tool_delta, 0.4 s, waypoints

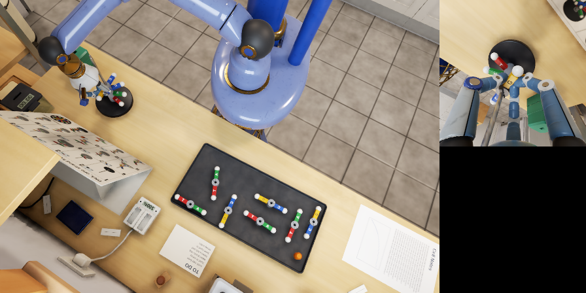R -369 853 548, 13 98 16, -93 6 35, 8, tips 0 -18 146, 6 7 142, -6 7 142. Base. Camera 961, 5 92 38, 100 -6 0

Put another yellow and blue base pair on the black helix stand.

R501500500500500500503t500498500i501500500m499501500 B500500500
